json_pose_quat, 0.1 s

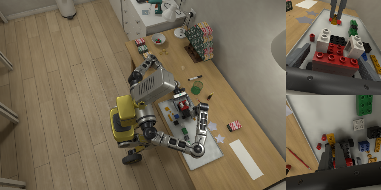R 430 -116 91, -1 12 -99, -99 -15 -1, 9. L 401 -10 41, 14 -94 -31, -99 -15 0, 104. Base. Camera -115 -569 1454, 14 46 -88, 97 -24 2
{"right": {"position": [0.430, -0.116, 0.091], "rotation": [0.043, -0.758, 0.650, 0.042], "gripper": 0.009}, "left": {"position": [0.401, -0.010, 0.041], "rotation": [0.382, 0.614, -0.528, 0.446], "gripper": 0.104}, "base": [0.000, 0.000, 0.000]}

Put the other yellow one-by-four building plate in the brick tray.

{"right": {"position": [0.427, -0.171, 0.092], "rotation": [0.030, -0.761, 0.647, 0.030], "gripper": 0.000}, "left": {"position": [0.402, -0.010, 0.041]}}
